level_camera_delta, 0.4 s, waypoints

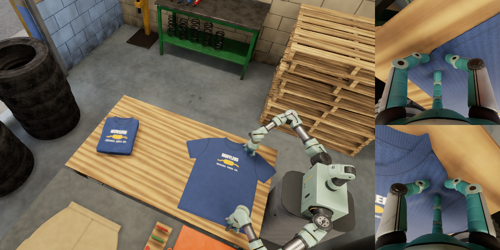R 575 1589 957, 0 100 0, 94 0 -34, 36, tips 0 -26 146, 21 12 145, -23 13 145. L 371 1588 393, 0 100 0, -94 0 35, 39, tips 0 27 146, 24 -14 146, -24 -14 146. Base. Camera 1604, 3 80 60, 100 -4 0

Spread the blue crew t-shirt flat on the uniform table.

R501503500500501500464t500519493i479488490m522487490 L500504499500500500461t500477491i475515489m526515489 B500500500
